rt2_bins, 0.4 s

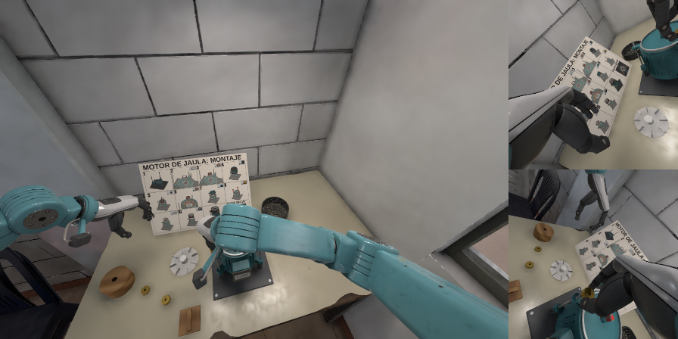R 362 96 983, 0 0 -100, 76 65 0, 10, tips 16 29 124, 16 63 125, 6 45 63. L 434 332 987, 0 0 -100, -91 42 0, 48, tips 15 -16 125, 24 -78 125, 6 -79 126. Base. Camera 135 -3 1432, 77 -3 -63, -4 -100 0

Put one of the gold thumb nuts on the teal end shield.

0 128 129 125 128 128 129 255 128 128 128 128 128 128 128 128 128 128 128 128 128 128 128 128 128 128 128 128 128 128 128 128 128 128 128 128
